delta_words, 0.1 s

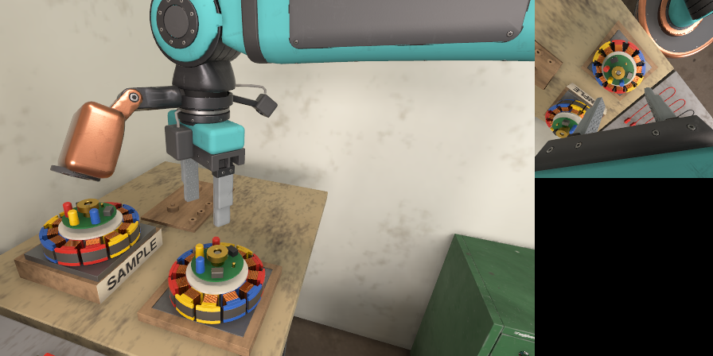R -72 216 377, 0 100 0, 65 0 -76, 70. Base. Camera 408, 3 42 91, 100 -6 0

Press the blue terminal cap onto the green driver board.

done
